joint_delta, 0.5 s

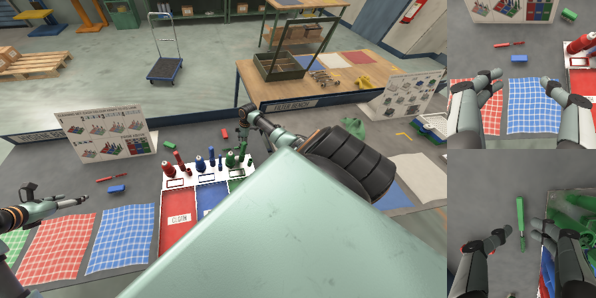R joints 6 39 78 42 -86 -155, 438 -485 65, 1 6 -100, -85 53 2, 30, tips 0 -24 146, 12 23 147, -12 23 147. L joints 17 19 105 37 -93 65, 575 253 250, 43 -30 -85, -58 -82 0, 61, tips 0 40 145, 12 -38 146, -12 -39 146. Torso joints 879. Base. Head -42 56. Camera 106 -48 788, 42 -37 -83, -67 -74 0

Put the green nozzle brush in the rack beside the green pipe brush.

R509476457477528477499t500500500i500500500m500500500 L500500499500500500501t500500500i500500500m500500500 B500500500
